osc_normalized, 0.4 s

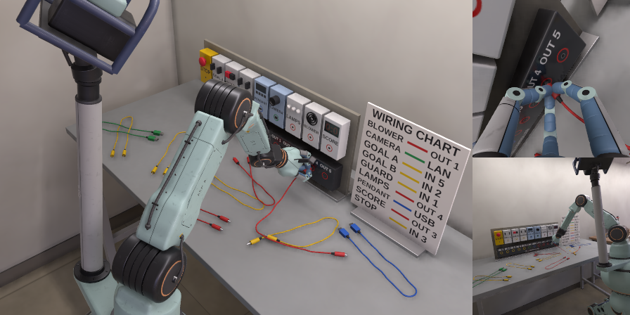R 613 236 82, 78 5 -62, -62 -4 -79, 4, tips 0 -6 142, 10 4 144, -12 4 145. Base. Camera -272 -687 1044, 45 67 -59, 83 -56 -1

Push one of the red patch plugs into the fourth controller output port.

[0.016, -0.004, -0.003, 0.000, 0.000, 0.000, 1.00, 0.000, -0.003, 0.009, 0.007, 0.003, 0.005, 0.000, 0.000, 0.000, 0.000, 0.000, 0.000]
